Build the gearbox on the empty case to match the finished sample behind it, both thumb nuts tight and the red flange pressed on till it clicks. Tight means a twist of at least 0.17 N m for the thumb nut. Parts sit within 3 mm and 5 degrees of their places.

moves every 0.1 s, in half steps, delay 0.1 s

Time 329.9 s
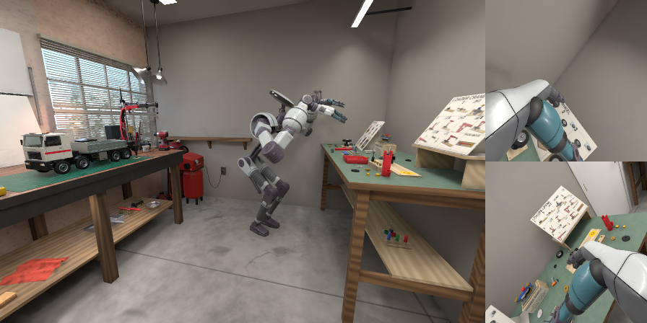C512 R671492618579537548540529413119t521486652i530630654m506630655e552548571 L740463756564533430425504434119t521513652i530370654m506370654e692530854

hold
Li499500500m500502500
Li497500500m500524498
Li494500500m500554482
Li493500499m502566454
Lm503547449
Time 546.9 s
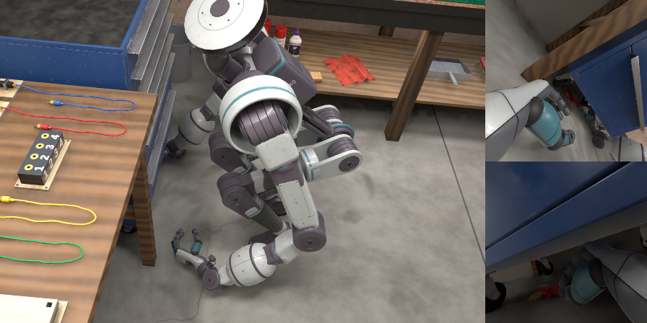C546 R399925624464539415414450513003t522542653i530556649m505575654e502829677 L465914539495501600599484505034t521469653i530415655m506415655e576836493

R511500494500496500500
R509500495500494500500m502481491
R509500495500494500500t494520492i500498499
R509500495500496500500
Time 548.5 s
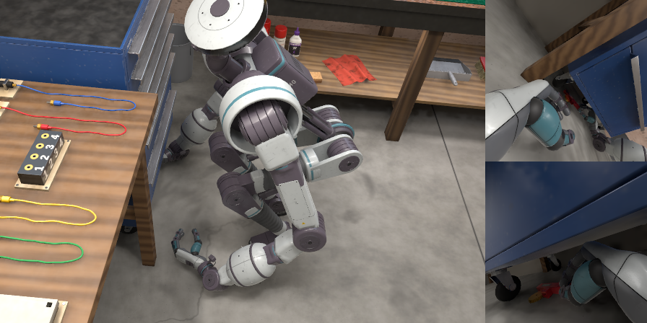C546 R407925620470540413414450507002t521543653i529555648m504575654e504828679 L465914539495501600599484505034t521469653i530415655m506415655e576836493

R522500492t494521492m502482491
R521500494
R522500492
R522500492m502480490
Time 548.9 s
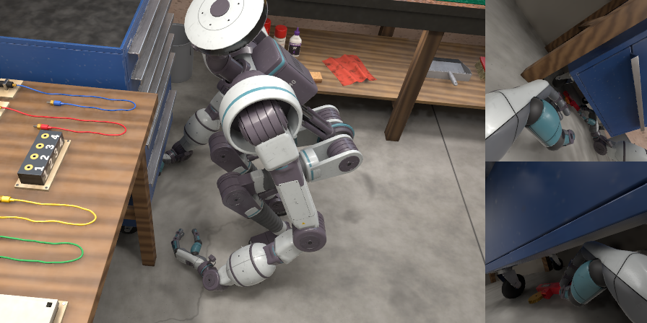C546 R411925619470539413414450507002t520542653i529555649m504575654e508827679 L465914539495501600599484505034t521469653i530415655m506415655e576836493

R519500492
R519500492
R519500492
R521500491
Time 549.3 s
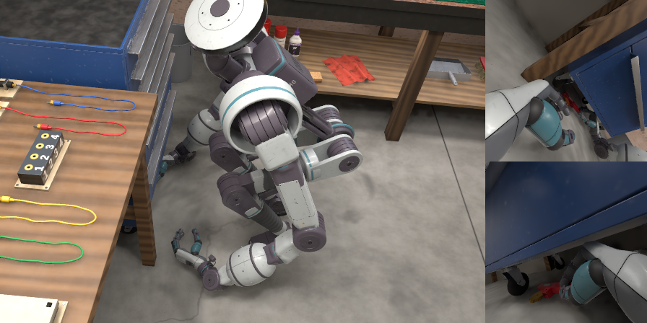C546 R415925617470539413414450507002t520543653i529555649m503575654e511827680 L465914539495501600599484505034t521469653i530415655m506415655e576836493

R519500492
R522502492
R521500494
R519500492
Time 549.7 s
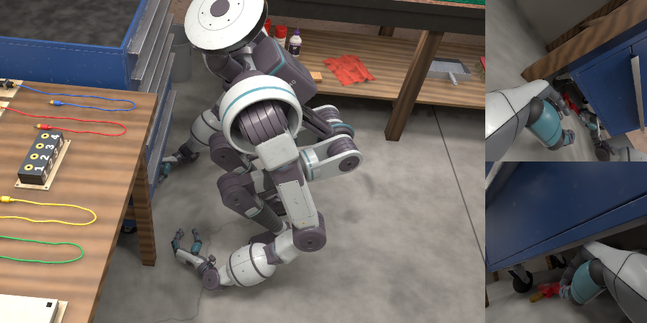C546 R419925616470540413414450507002t520543653i529555649m503575654e514827680 L465914539495501600599484505034t521469653i530415655m506415655e576836493

R519500492
R521500491
R522500492
R521500494
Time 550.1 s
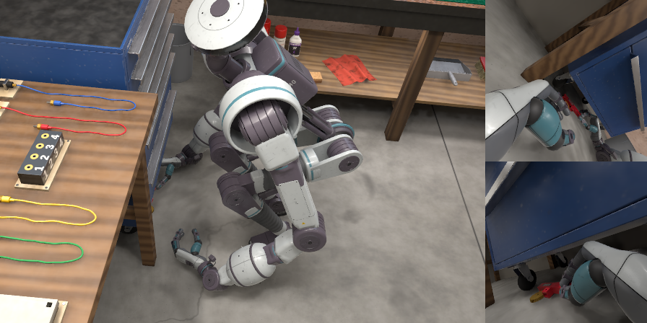C546 R423925614470540413414450507002t520543653i529555649m503575654e517826680 L465914539495501600599484505034t521469653i530415655m506415655e576836493

R521500494
R519500492
R521500491
R521500491
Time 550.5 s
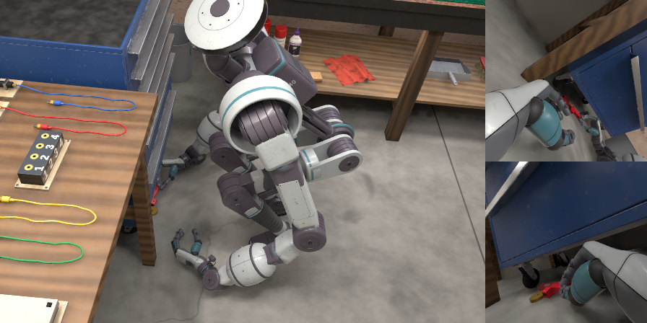C546 R428925613470539413414450507002t520543653i529555649m503575654e520826680 L465914539495501600599484505034t521469653i530415655m506415655e576836493

R522500492
R521500494
R521500494
R519500492
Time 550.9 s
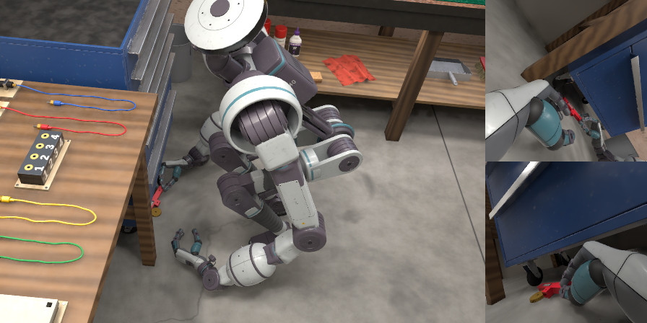C546 R432925611470540413414450507002t520543653i529555649m503575654e523825680 L465914539495501600599484505034t521469653i530415655m506415655e576836493

R519500492
R519500492
R521500494
R522500492
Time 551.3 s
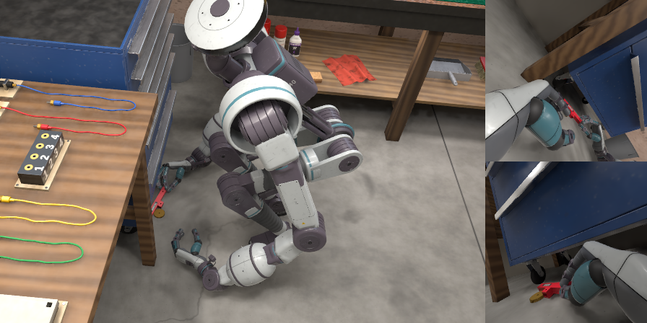C546 R436925610470540413414450507002t520543653i529555649m503575654e525825679 L465914539495501600599484505034t521469653i530415655m506415655e576836493

R519500492
R513500494t493522492m504480491
hold
Rm503482492
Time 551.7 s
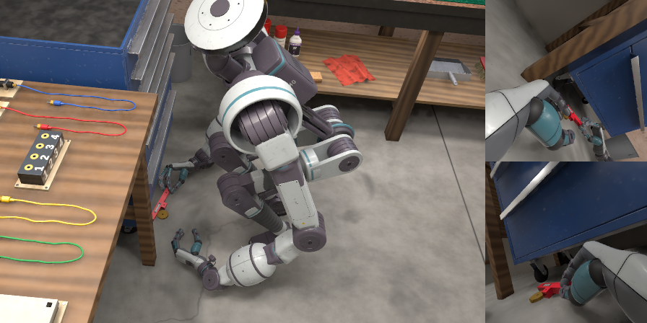C546 R440925608470540413414450507002t520542653i529555649m504575654e528825679 L465914539495501600599484505034t521469653i530415655m506415655e576836493

Rt494523491i500501501m501483492
hold
Rt495521492i500499500m501481492
B498501500
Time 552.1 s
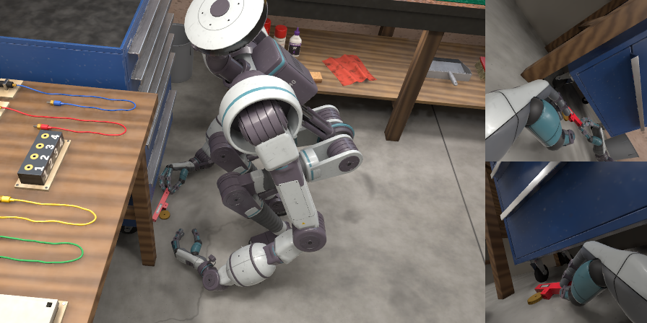C546 R440925608470540413414450507003t519542653i529556649m505576655e528825679 L465914539495501600599484505034t521469653i530415655m506415655e576836493

Rt495520493m502482492 B496502500
Ri500499500m502483493 B494504500
R500500500t495519493i501500500m501484493 B493504500
Rt496519493 B492505500
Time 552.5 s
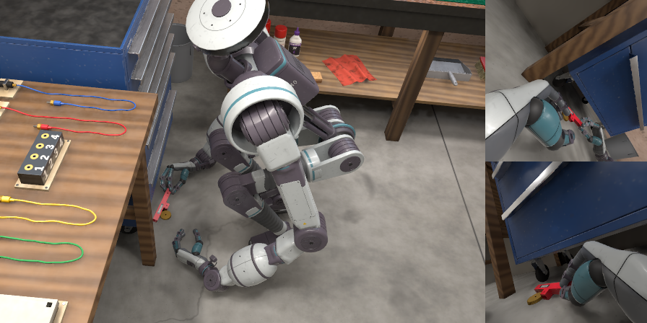C546 R441925608470540413414450507004t519541653i529556649m506576655e529825679 L467914539495501600599484505034t521469653i530415655m506415655e577836492

Rt496518494i500501500m501484493 B490506500
B489507500
B488507500
Rm501483492 B488507500
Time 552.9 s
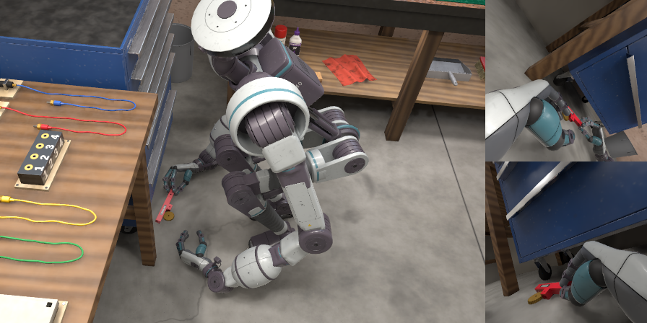C546 R446925606470540413414450507004t519541653i529557650m506576655e535825677 L472914537495501600599484505034t521469653i530415655m506415655e583836490

Rt497519493 B487508500
B486508500
B485509500
Rt497520493i500498499m501482492 B485509500
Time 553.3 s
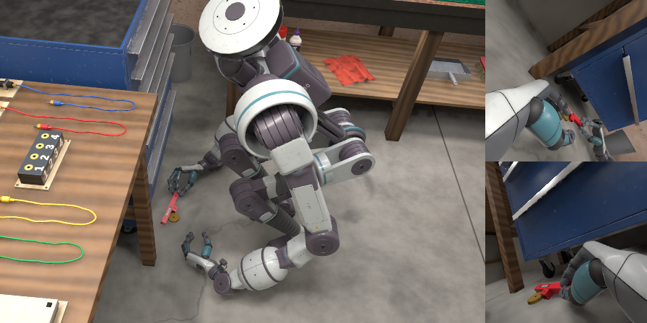C546 R451925604470540413414450507004t519542653i529557650m506575655e539825675 L477914535495501600599484505034t521469653i530415655m506415655e587836489

Rt497522493 B485509500
Rt498522492i500498499m501481492 B485509500
B485508500
B486508500
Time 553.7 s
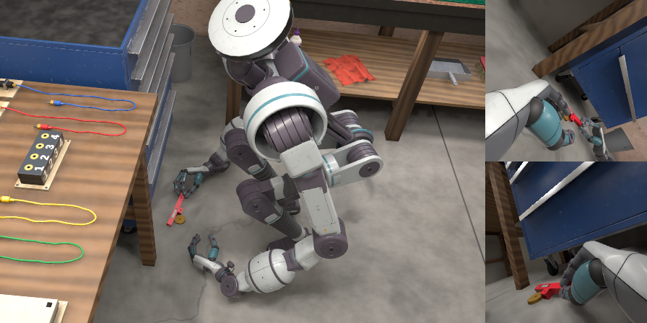C546 R459925602470540413414450507003t520542653i529556649m505575655e548825672 L485914533495501600599484505034t521469653i530415655m506415655e596836486

Rt497520493 B487508500
B487508500
B488507499
Rt497519493i500499500m502483492 B489506499
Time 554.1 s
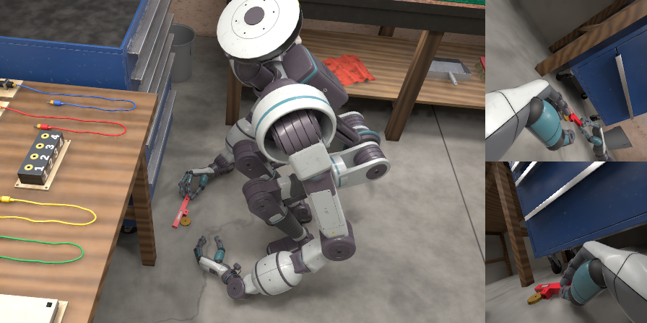C546 R464925600470540413414450507003t520542653i529556649m505575655e552825671 L490914531495501600599484505034t521469653i530415655m506415655e600836484

B491506500
Rt497518494i501500500 B492505501
B493504500
B494503500
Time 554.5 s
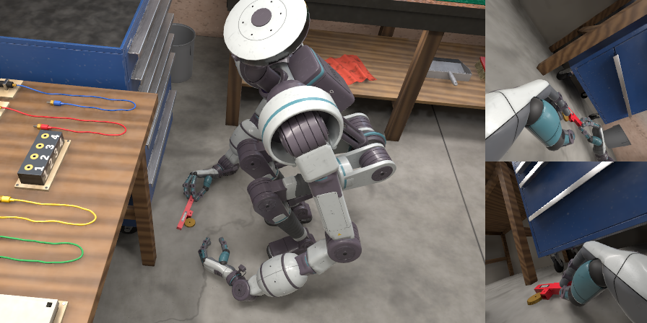C546 R469925599470540413414450507004t520542653i529556650m505575655e557825669 L494914530495501600599484505034t521469653i530415655m506415655e605836483

hold
B498501500
hold
hold
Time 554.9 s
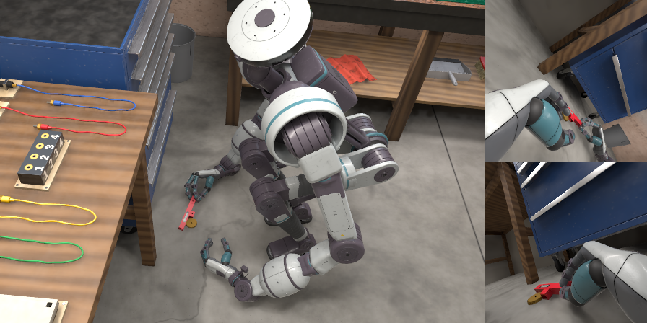C546 R470925598470540413414450507004t520542653i530556649m505575655e559825669 L496914529495501600599484505034t521469653i530415655m506415655e607836482

hold
hold
R500502500
R500504500t497514496m501486494
R500504500t499505499m500495498
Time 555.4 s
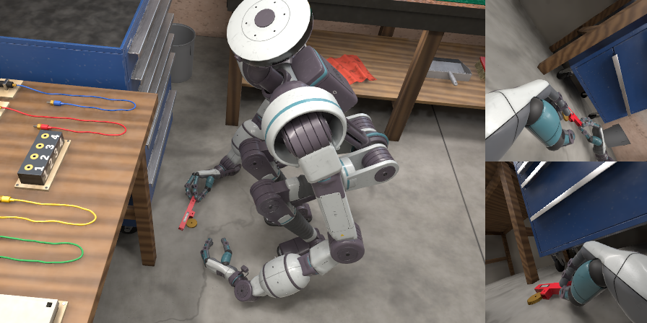C546 R470925598470540413414450507004t520542653i530556649m505575655e559825669 L496914529496501600599484505034t521469653i530415655m506415655e607836482

R500504500t500500499m500501500
Rt500500499i500501500
Rt500500499i500502500m500501500
Rt500499500
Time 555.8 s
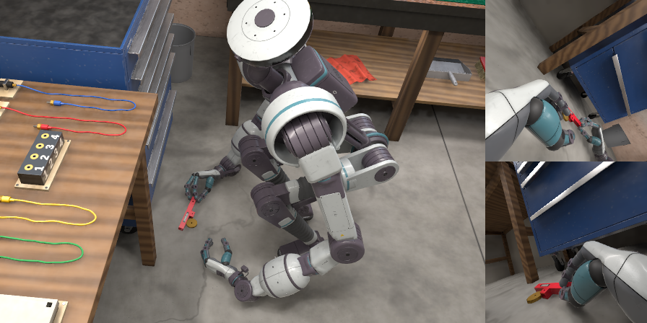C546 R470926598470540413414450507007t520540653i530556649m505577655e558825668 L496914529496501600599484505034t521469653i530415655m506415655e607836482

Rt500498500i500504500m500503499
Rt500496500i501513503m500505499
Rt501497500i500516504m501503499
Rt501499500i500514504m501500500
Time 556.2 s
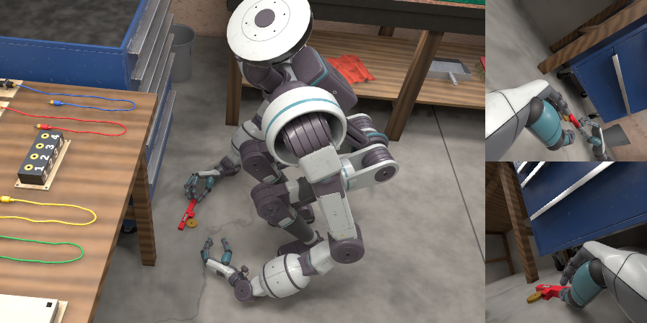C546 R470926598470540413414450507013t520538653i530563650m505580654e558825668 L496914529496501600599484505034t521469653i530415655m506415655e607836482

Ri499509502
hold
hold
hold
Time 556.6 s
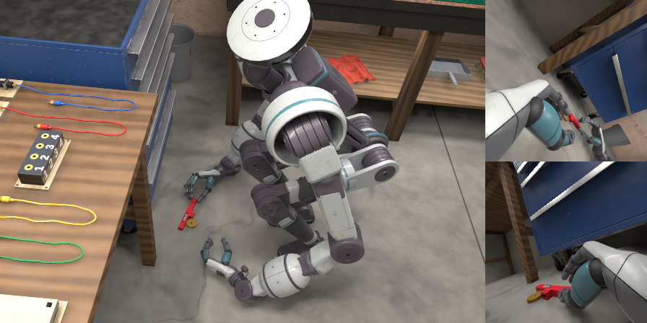C546 R470926598470540413414450507022t521536653i530578654m506580654e558825668 L496914529496501600599484505034t521469653i530415655m506415655e607836482

R504498512i500501500 L500472500
R508494522t500499500i500502500 L500446500
R511490530 L502430499
R510486525 L499428498
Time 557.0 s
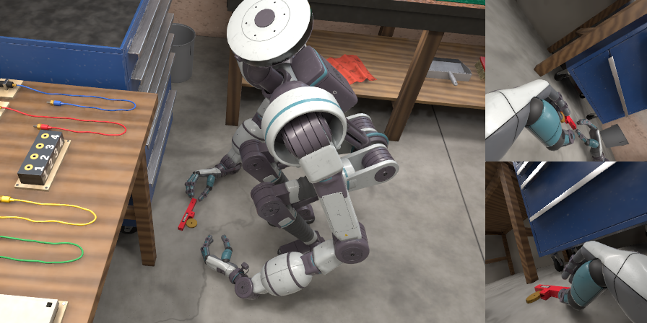C546 R472925601470540413414450506023t521536653i530579654m506580654e559824670 L496907529496501600599484504034t521469653i530415655m506415655e610834481

R508476522500502500500 L499428498
R504462517 L499430498
R504444512 L500434500e531476478
R503428507 L500444500
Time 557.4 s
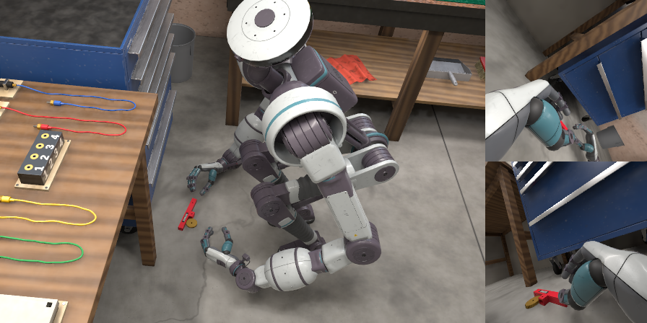C546 R473919605470540414414450507024t521536653i530580654m506580654e562820674 L496893529496502600599484504034t521469653i530415655m506415655e618829478

R502420506 L500466500
R502418506
R502420506
R501424504 L500500500
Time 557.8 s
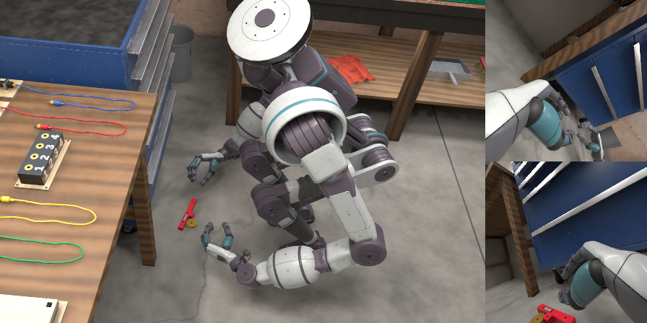C546 R474903607470541414414450507024t521536653i530580654m506580654e567809684 L496887529496501600599484504034t521469653i530415655m506415655e621826475

R501434504
R503450503
R501472502
hold
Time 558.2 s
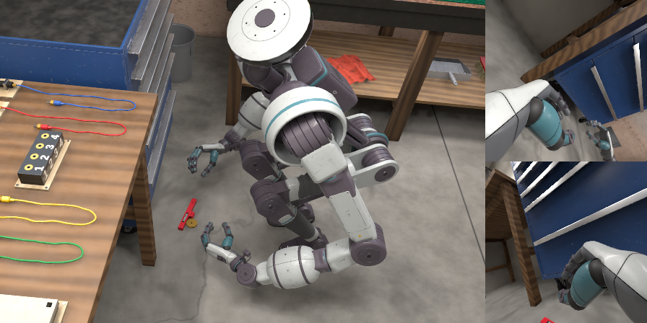C546 R474890608470540414414450507024t521536653i530580654m506580654e571799691 L496887529496501600599484504034t521469653i530415655m506415655e621826475

hold
R502500499
B499500500
B492500500
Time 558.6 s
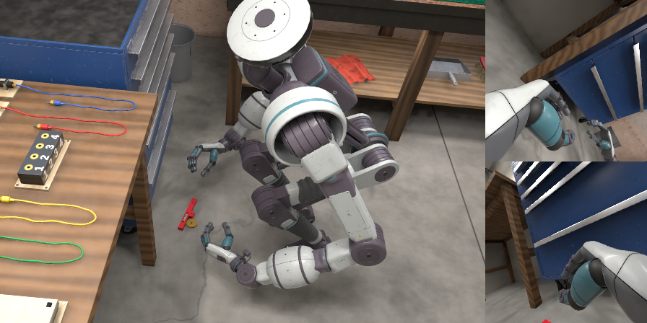C546 R474890608470540413414450507024t521536653i530580654m506580654e572799691 L496887529496501600599484504034t521469653i530415655m506415655e621826475

B479500500
B463500500
B450500501
B441500501
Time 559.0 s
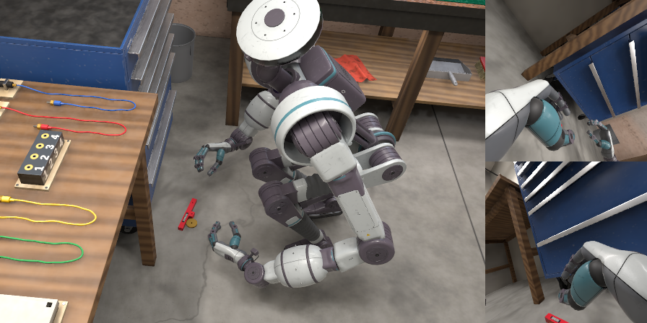C546 R484890610470540413414450507024t521536653i530580654m506580654e579799693 L506887531496501600599484504034t521469653i530415655m506415655e629826476

B438500501
B440500500
B447500501
B457500501
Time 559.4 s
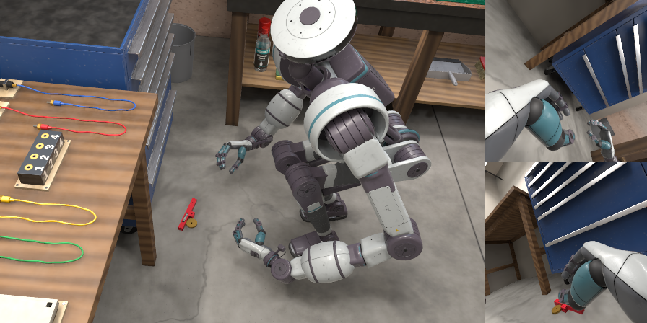C546 R508890615470540413414450507024t521536653i530580654m506580654e603799698 L531887536495501600599484505034t521469653i530415655m506415655e653826482

B471500501
B487500500
hold
hold
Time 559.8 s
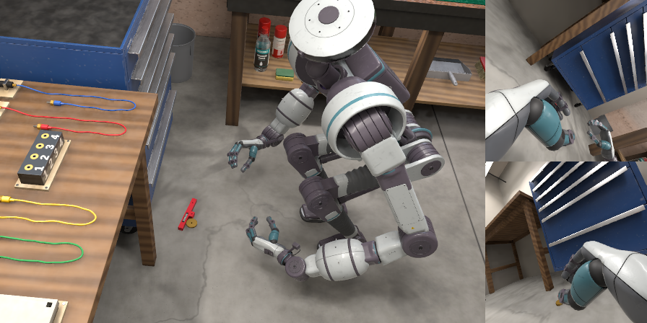C546 R518890617470540413414450507024t521536653i530580654m506580654e616799700 L541887538495501600599484505034t521469653i530415655m506415655e666826485

hold
hold
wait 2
R494502499503502500500
R488504497506504501500
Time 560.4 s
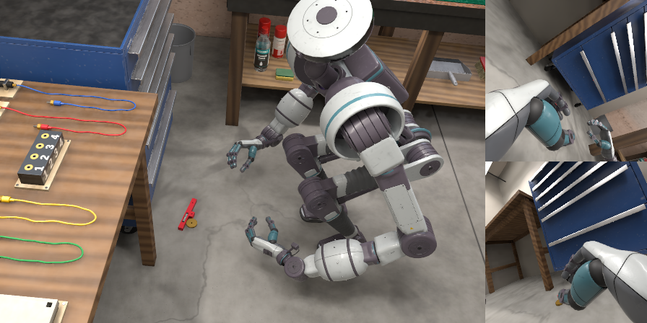C546 R517890617470540413414450507024t521536653i530580654m506580654e615799700 L540887538495501600599484505034t521469653i530415655m506415655e665826485

R479506496508506501500
R469508494514508502500
R459510494518510501500
R455510495521512501500e512514483
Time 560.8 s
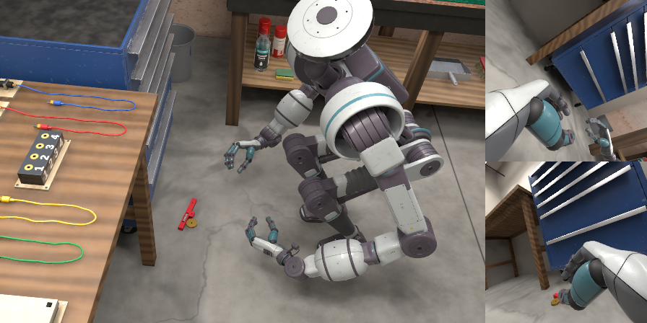C546 R513891616467545417414449507024t521536653i530580654m506580654e616801698 L540887538495501600599484505034t521469653i530415655m506415655e666826485

R450512499526512500500
R446512500530514499500
R443512502533514497500e524524466
R445510505535514495500e522524464
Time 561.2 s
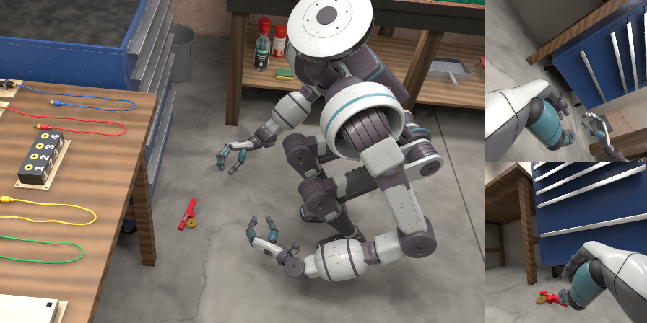C546 R503895616460558429415448505024t521536653i530580654m506580654e619804694 L540887538495501600599484505034t521469653i530415655m506415655e666826485

R448508511535512492500e523526461
R456508512537512491500e529528456
R461504516537510488500
R471502518537506486500
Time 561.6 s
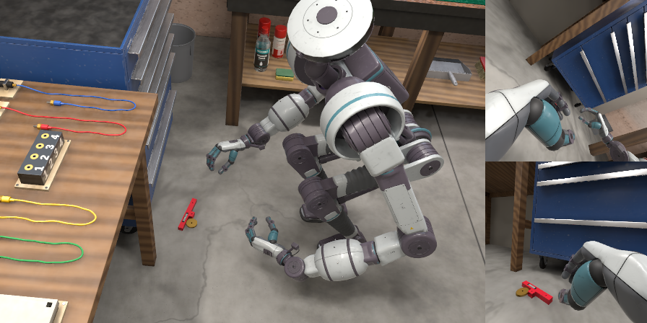C546 R492897619458575449412452500024t521536653i530580654m506580654e623809687 L540887538495501600599484505034t521469653i530415655m506415655e666826485

R476498522536502484500
R486496521533500484500e522526451
R495492522532498482500e526526446
R505490519528494480500e525526444
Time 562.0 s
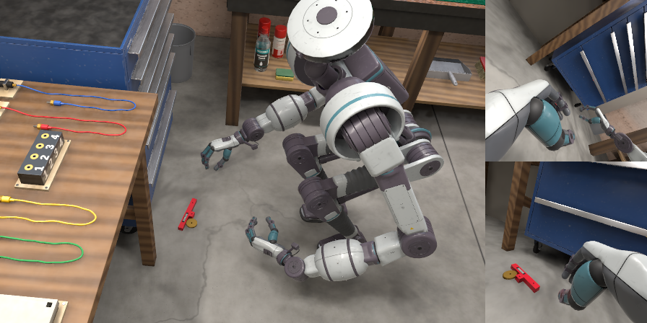C546 R487898624467590470408463491024t521536653i530580654m506580654e627814678 L540887538495501600599484505034t521469653i530415655m506415655e666826484

R511486520525492480500e520524448
R517484517522490480500e518522452
R523484515521488481500e515518455
R524484514519488482500e513516459
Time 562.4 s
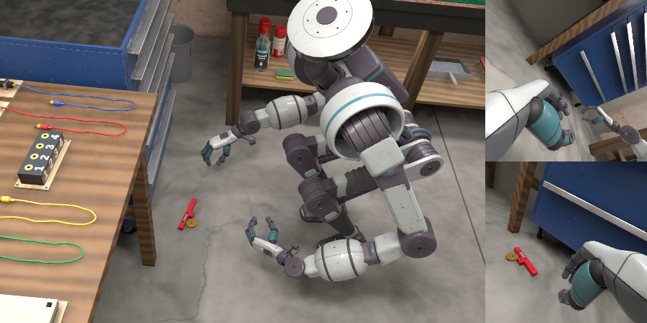C546 R490896628481597486404478481024t521536653i530580654m506580654e631819668 L540887538495501600599484505034t521469653i530415655m506415655e666827485

R526484513515488483500e511514463
R526482510512488486500e509514467
R523484507510488487500e507512471
R519486505508490488500e504510476
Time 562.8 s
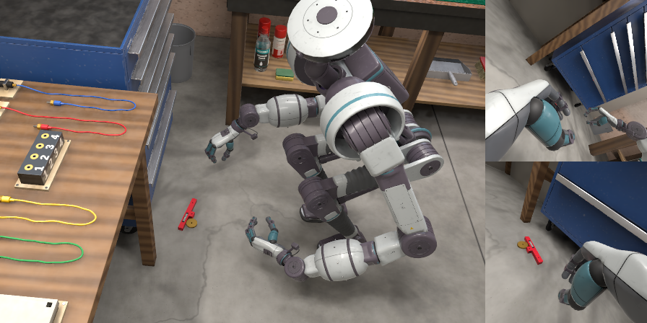C546 R497893632494600496405493470024t521536653i530580654m506580654e635822659 L540887538495501600599484505034t521469653i530415655m506415655e666827485

R517490505505492491500e501508482
R511492504503496495500e500504490
R507496502502498496500e501502494
Re499502496
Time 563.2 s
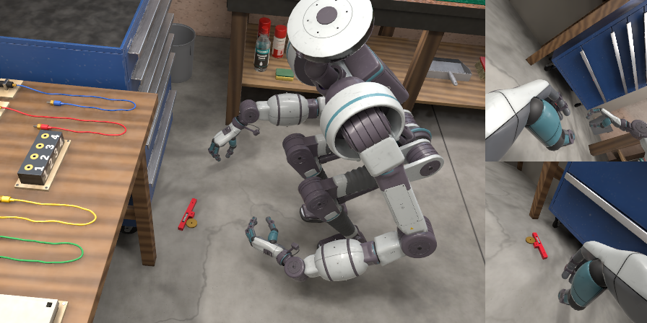C546 R500891633499600500406499465024t521536653i530580654m506580654e635823656 L540887538495501600599484505034t521469653i530415655m506415655e666826485

hold
hold
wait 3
R499500498
hold
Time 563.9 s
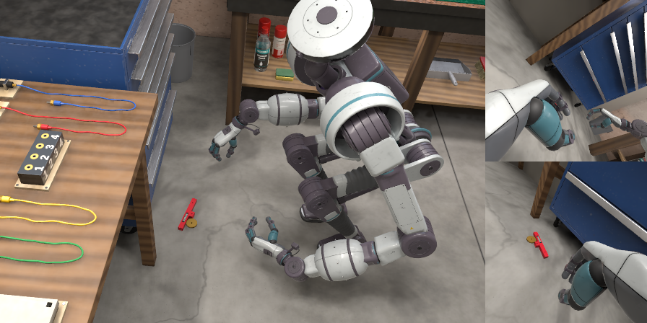C546 R500891633500600500406500465024t521536653i530580654m506580654e635824656 L540887538495501600599484505034t521469653i530415655m506415655e665826485

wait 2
L498500501
L498502507500502500500
L495504517497506500500
L493508526496508498500e484510503
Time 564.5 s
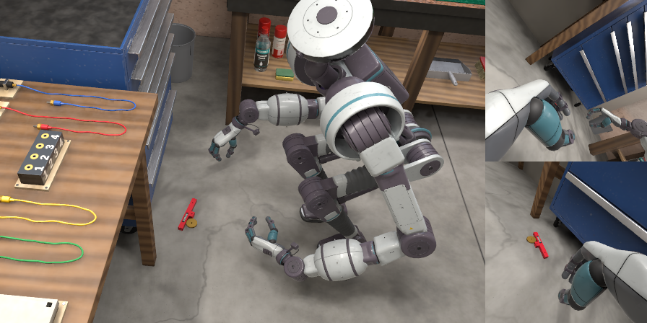C546 R500890633500600500406500465024t521536653i530580654m506580654e635824656 L540887539496501600599484504034t521469653i530415655m506415655e665827485

L488510536494512499500e479516506
L486512547494516499500e469520507
L483514555492518499500e463522502
L480518562488520497500e457524501
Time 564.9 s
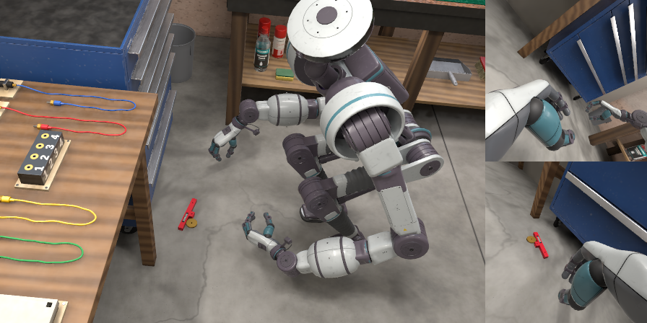C546 R500890633500600500406500465024t521536653i530580654m506580654e635824656 L538890547506505600598483495034t521469653i530415655m506415655e661830485

L477522567484524500500e450528502
L475524571482526499500e443530502
L474524572479526499500e438528503
L472526574476526502500e433528503
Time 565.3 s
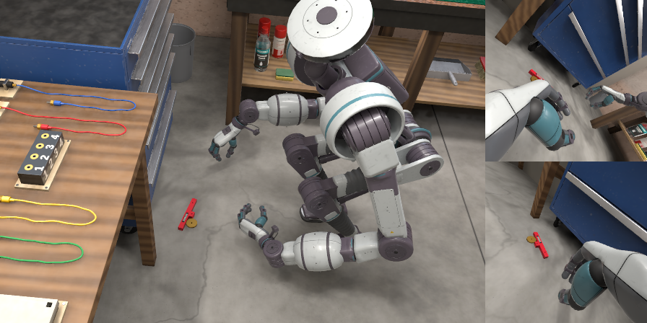C546 R500891633500600500406500465024t521536653i530580654m506580654e635824656 L534895561522515596596481481034t521469653i530415655m506415655e650835486

L468528572471528503500e426528503
L464532567467528503500e420528503
L459530561464526506500
L455530556463524509500
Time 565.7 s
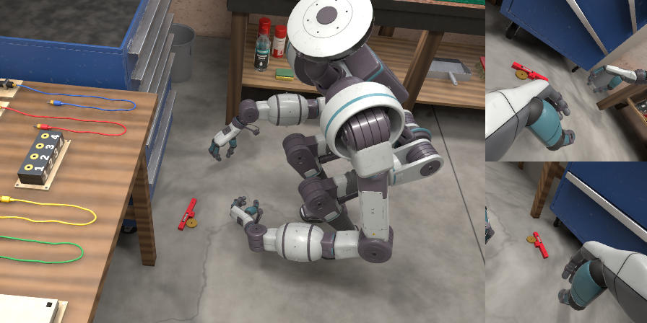C546 R500891633500600500406500465024t521536653i530580654m506580654e635824656 L528902575539534586591477467034t521469653i530415655m506415655e635841487

L450528550460522511500e411520504
L444528542459520513500e409516501
L438526532456516515500e408512500
L430520525457514519500e410510503
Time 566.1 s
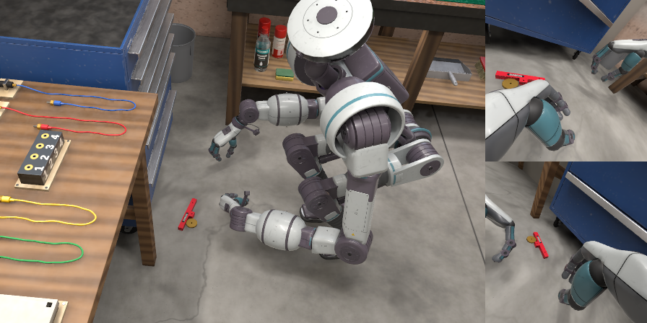C546 R500891633500600500406500465024t521536653i530580654m506580654e635824656 L517910585548561563587473460034t521469653i530415655m506415655e612846488

L425514519458512521500e411506504
L422508514458510524500e411502504
L418502509459506525500e414498502
L416496504461504528500e420496503
